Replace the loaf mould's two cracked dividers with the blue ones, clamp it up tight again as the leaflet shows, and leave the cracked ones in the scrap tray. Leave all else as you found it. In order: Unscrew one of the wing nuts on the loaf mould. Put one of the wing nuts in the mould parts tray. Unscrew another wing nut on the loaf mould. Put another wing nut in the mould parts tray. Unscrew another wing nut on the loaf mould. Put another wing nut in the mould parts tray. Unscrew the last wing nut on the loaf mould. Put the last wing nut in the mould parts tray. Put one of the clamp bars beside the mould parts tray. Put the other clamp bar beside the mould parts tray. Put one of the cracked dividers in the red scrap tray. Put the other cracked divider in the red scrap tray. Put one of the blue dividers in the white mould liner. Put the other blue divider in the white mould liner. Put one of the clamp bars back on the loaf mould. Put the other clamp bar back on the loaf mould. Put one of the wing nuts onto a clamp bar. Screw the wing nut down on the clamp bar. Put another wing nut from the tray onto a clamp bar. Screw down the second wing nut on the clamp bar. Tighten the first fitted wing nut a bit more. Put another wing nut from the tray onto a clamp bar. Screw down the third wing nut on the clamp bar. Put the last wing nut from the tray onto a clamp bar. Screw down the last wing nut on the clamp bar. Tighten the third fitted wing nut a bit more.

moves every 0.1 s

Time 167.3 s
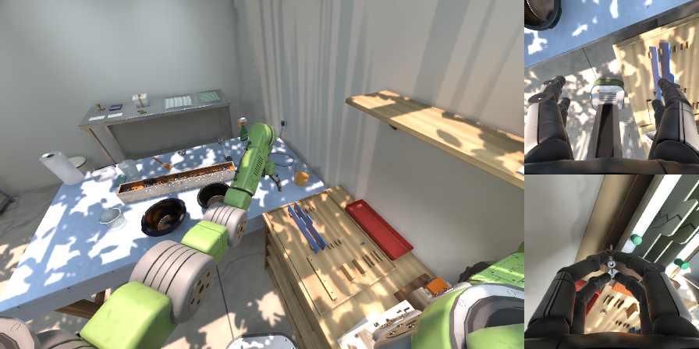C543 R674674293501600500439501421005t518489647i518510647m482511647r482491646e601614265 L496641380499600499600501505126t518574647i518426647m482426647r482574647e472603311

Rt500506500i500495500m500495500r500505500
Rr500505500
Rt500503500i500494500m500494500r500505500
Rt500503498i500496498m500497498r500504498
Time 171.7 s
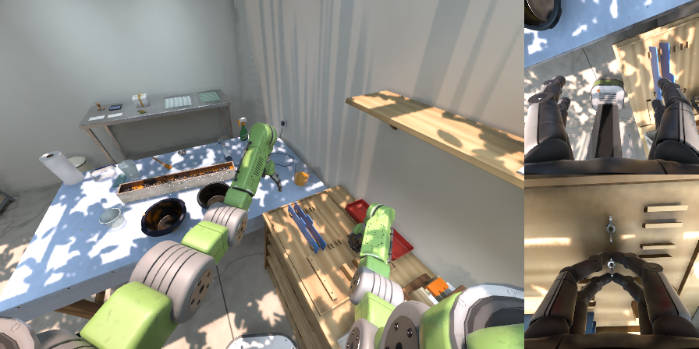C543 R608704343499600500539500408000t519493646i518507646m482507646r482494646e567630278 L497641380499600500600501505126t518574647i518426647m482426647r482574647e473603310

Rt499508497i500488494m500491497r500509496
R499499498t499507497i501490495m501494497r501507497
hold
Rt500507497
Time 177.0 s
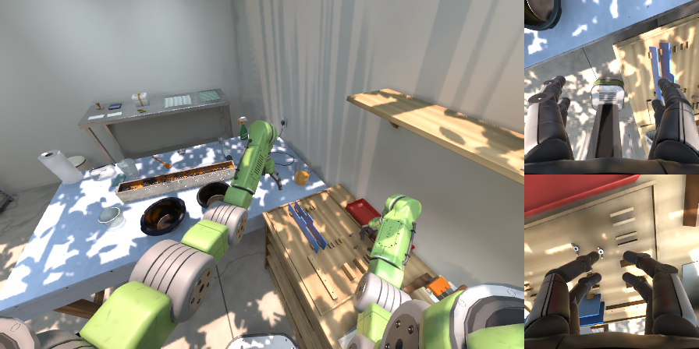C543 R614681334500600501514501401033t519475647i518524647m482525647r482476647e567626272 L497639380499600499600501505126t518574647i518426647m482426647r482574647e473602311

R524481458499516500500
R523483460499517500500
R522484461499517501500
R522484461499517500500
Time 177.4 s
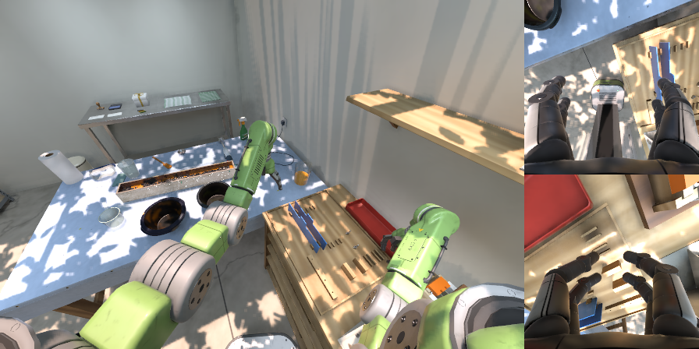C543 R623673318500600501490501401033t519475647i518525647m482525647r482475647e568624265 L497639380499600499600501505126t518574647i518426647m482426647r482574647e473602311

R522485460499516500500
R521486459499516500500
R521487458499517500500
R521489458499517500500
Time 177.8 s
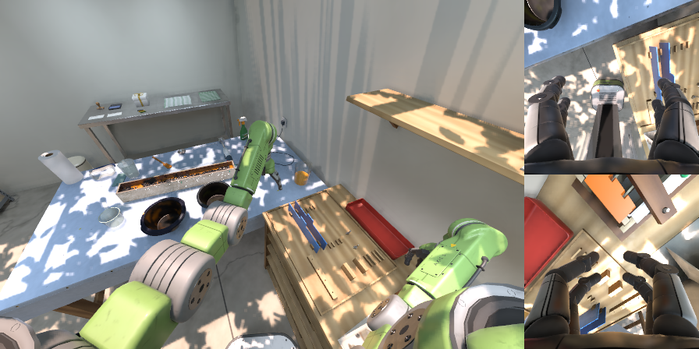C543 R633668302500600501467501406033t519475647i518525647m482525647r482475647e570622259 L497639380499600499600501505126t518574647i518426647m482426647r482574647e473602311

R520491458499516500500
R519494458500516500500
R518497458500516500500
R518498458499515500500
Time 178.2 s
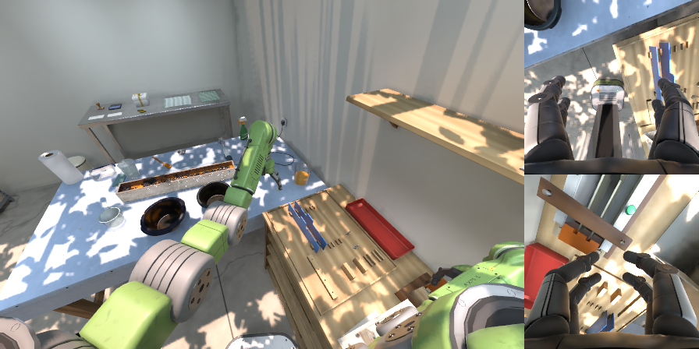C543 R642665285500600502445501416033t519475647i518525647m482525647r482475647e572621255 L497639380499600499600501505126t518574647i518426647m482426647r482574647e473602311

R519499457499514500500
R519499457499513500500
R518499457499513499500
R517500457499514499500
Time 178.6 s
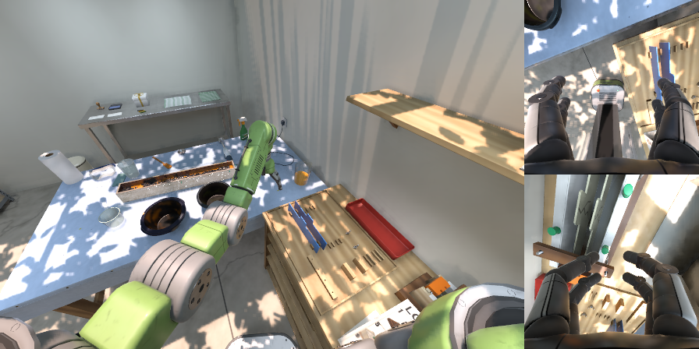C543 R650665267500600501430501429033t519475647i518525647m482525647r482475647e576621250 L496639380499600499600501505126t518574647i518426647m482426647r482574647e473602311

R517501457500514499500
R517501457500514500500
R517501456499514500500
R516502455499513499500
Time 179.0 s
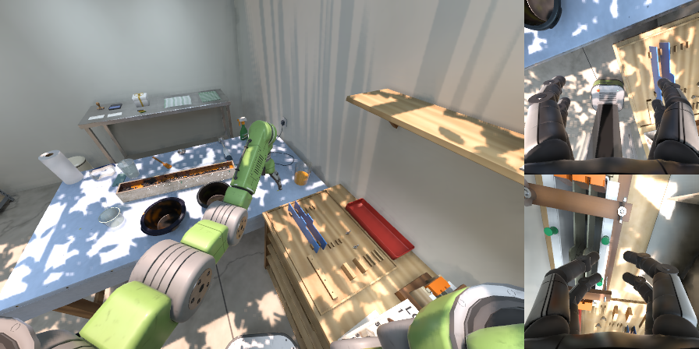C543 R657666249500600501417500445033t519475647i518525647m482525647r482475647e582620245 L496639380499600499600501505126t518574647i518426647m482426647r482574647e473602311

R515504456500513499500
R512503464500511499500
R509502473499508500500
R504500486499504500500
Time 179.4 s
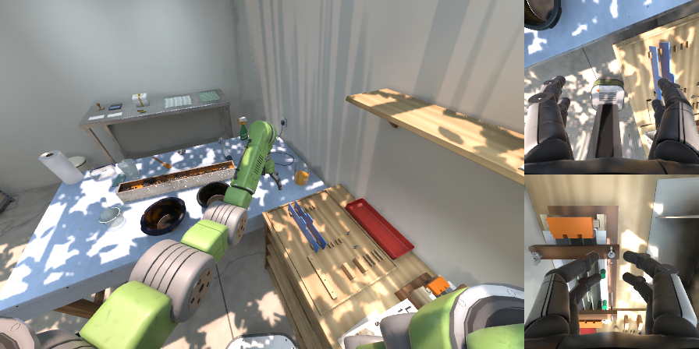C543 R663668234500600501409500458033t519475647i518525647m482525647r482475647e587620240 L496639380499600499600501505126t518574647i518426647m482426647r482574647e472602311

R501500495
R499499499500500499500
hold
hold
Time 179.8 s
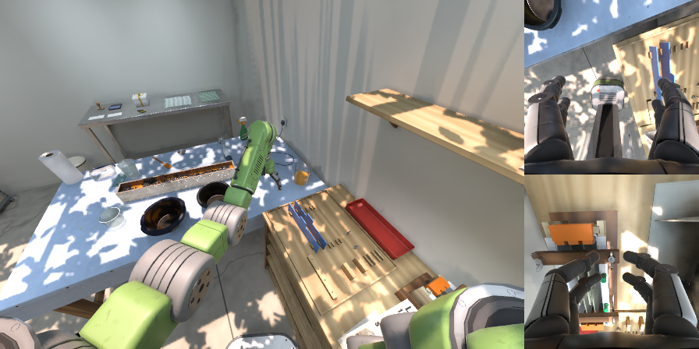C543 R664668233501600500409501459033t519475647i518525647m482525647r482475647e588620240 L496639380499600499600501505126t518574647i518426647m482426647r482574647e472601311

Re499493501
Re498487501
Re498484501 Le501501500
Re498485501
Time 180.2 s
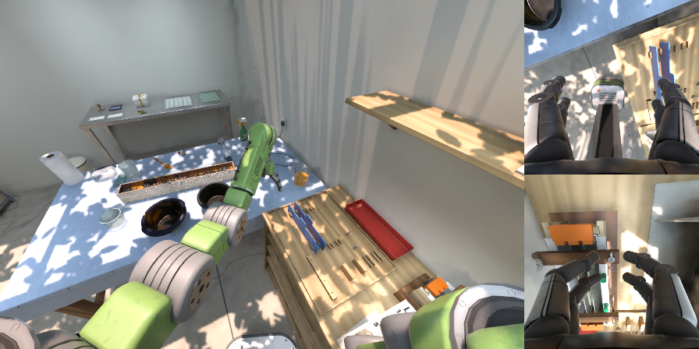C543 R664669233501600500409501459033t519475647i518525647m482525647r482475647e587617240 L496640380499600499600501505126t518574647i518426647m482426647r482574647e472602311

Re499487501
hold
hold
hold
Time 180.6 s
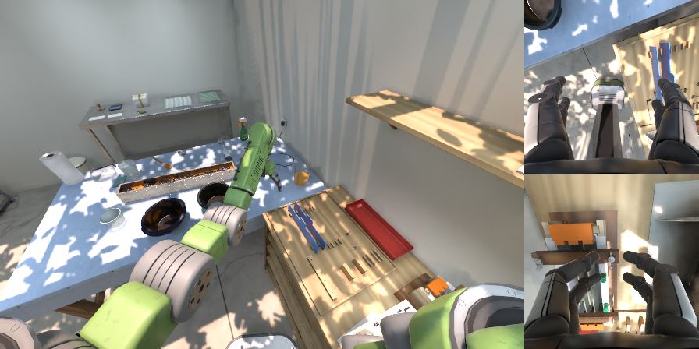C543 R664669233501600500409501459033t519475647i518525647m482525647r482475647e587614240 L496641380499600499600501505126t518574647i518426647m482426647r482574647e472602311

hold
R499502499e501506500 Le501503502
R499506499
R498510500
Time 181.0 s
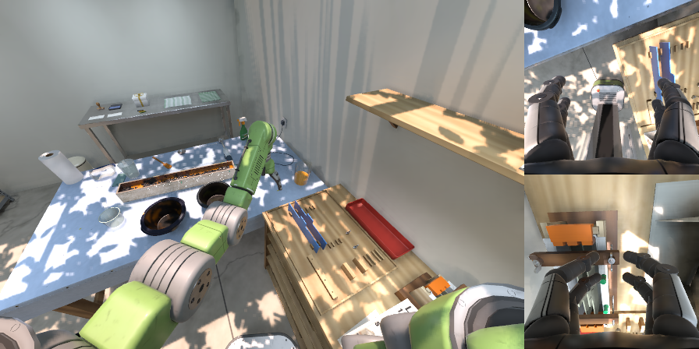C543 R664669233500600500409500459033t519475647i518525647m482525647r482475647e587614240 L496639380499600499600501505126t518574647i518426647m482426647r482574647e472602311

R499510500
R499510499
R499507499
R499504499
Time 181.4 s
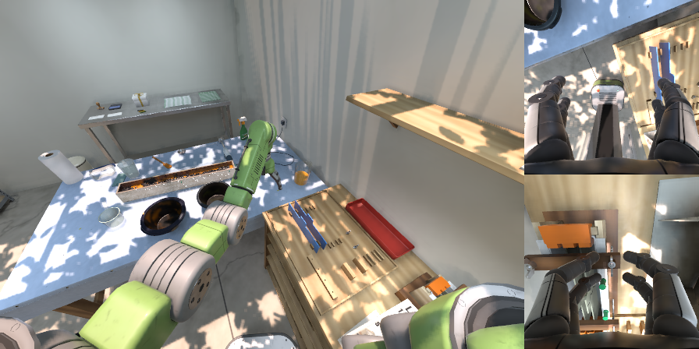C543 R664673233500600500409500459033t519475647i518525647m482525647r482475647e586615240 L496639380499600499600501505126t518574647i518426647m482426647r482574647e472601311

hold
hold
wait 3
R499497499
hold
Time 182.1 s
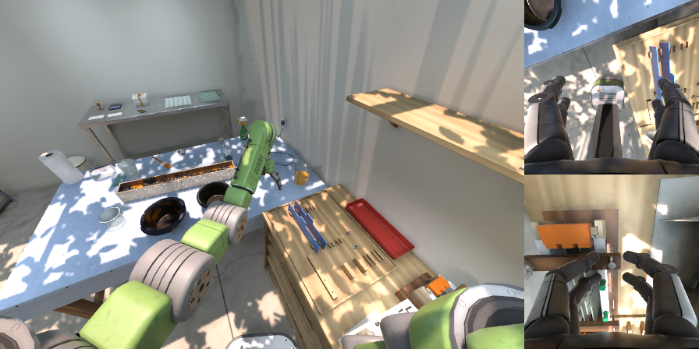C543 R664673233501600500409501459033t519475647i518525647m482525647r482475647e586616240 L496639380499600499600501505126t518574647i518426647m482426647r482574647e472601311

R498498499
hold
hold
Rt500503500i500498500m500498500r500502500
Rt500508500i500493500m500493500r500507500
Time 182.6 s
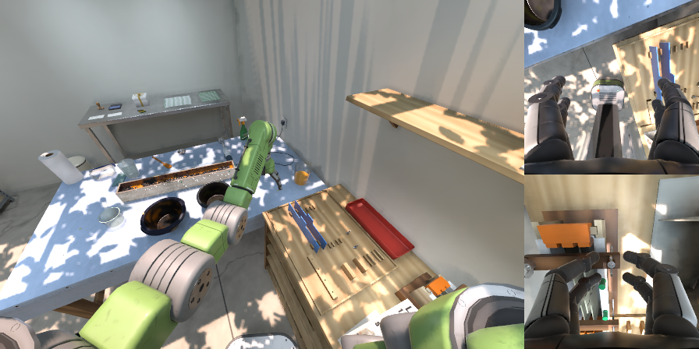C543 R663673233501600500409501459033t519476647i518524647m482524647r482476647e586616240 L496639380499600499600501505126t518574647i518426647m482426647r482574647e472601311

Rt500513500i500488500m500488500r500512500
Rt500508500i500488500m500488500r500512500
Rt500506500i500495500m500495500r500505500
Rt500502499
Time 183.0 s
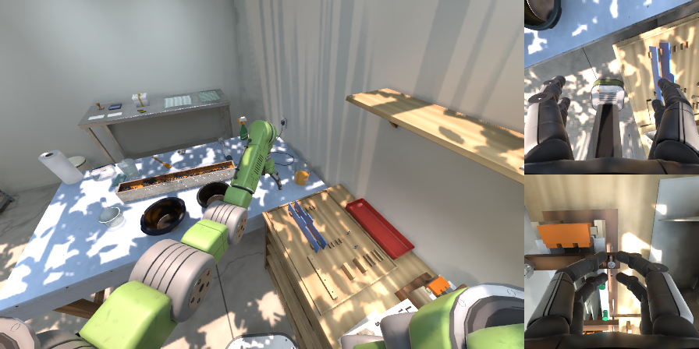C543 R663673233501600500409501459010t519487647i518513647m482513647r482487647e586616240 L496639380499600499600501505126t518574647i518426647m482426647r482574647e472601311

R499499499500499500500t500506498i500494498m500494498r500506498
R499499499500482500500t500501500i500499500m500499500r500502500
R499499499500461500500t500504499i500494498m500494498r500506498
R499499499500448500500t500498501i500500501m500500501r500500501
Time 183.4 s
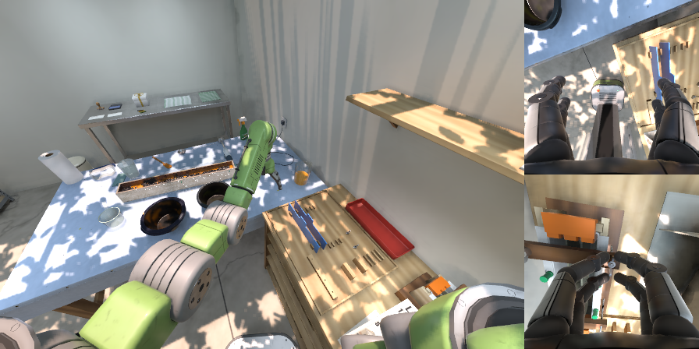C543 R663673234500600500422500437006t519490646i518512646m482511646r482489647e586614240 L496639380499600499600501505126t518574647i518426647m482426647r482574647e472601311

R499499499500444500500
R499500499500443500500
R499500499501442500500
R499500499501443500500i500496499
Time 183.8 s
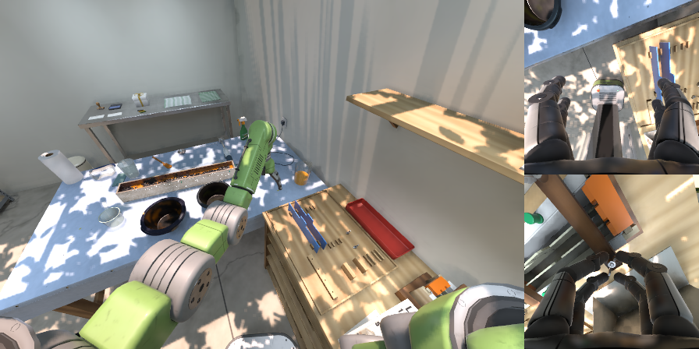C543 R663673234500600500493500400009t519489647i518514648m482511647r482487648e586611240 L496639380499600499600501505126t518574647i518426647m482426647r482574647e473601311

R499499499500446500500r500503499
R499499499500463500500i500495498
R499499499500484500500i500494498r500503498
Rr500503498
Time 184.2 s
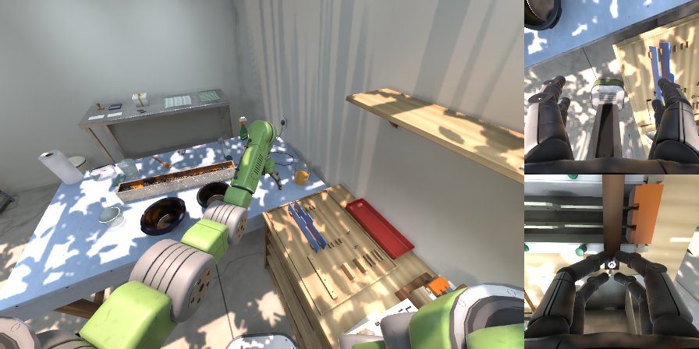C543 R663673234499600500545501411008t519489647i518513647m482511647r482488647e586609240 L496639380499600499600501505126t518574647i518426647m482426647r482574647e472601311

Ri500494498
Rt500499500i500496498m500501500r500502499
Rt500493500i500502498m500507500r500495499
Rt500488500i500510499m500512500r500488500
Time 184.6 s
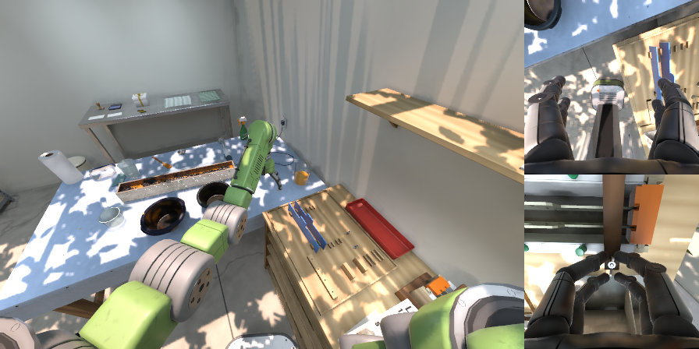C543 R663673234499600500545501411009t519487647i518512646m482512647r482489646e586609240 L496639380499600499600501505126t518574647i518426647m482426647r482574647e472601311

Rt500488500i500514499m500513500r500485500
Ri500512500m500509500r500490501
Ri500506501
hold
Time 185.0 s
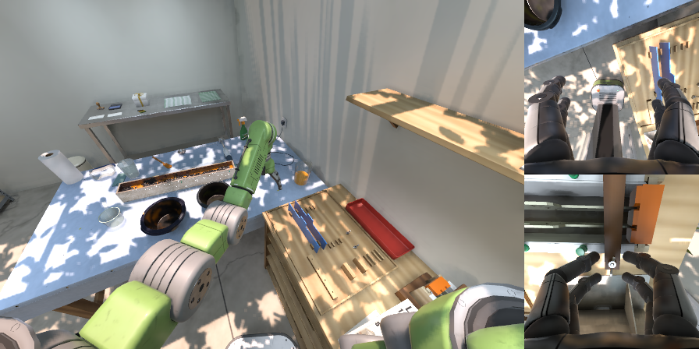C543 R663673234499600500545501411033t519476647i518524646m482524647r482476646e586609240 L496639380499600499600501505126t518574647i518426647m482426647r482574647e473601311

R499500499500512500500
R499500499500530500500
R499499499500545499500
R499498499500553499500e500505501
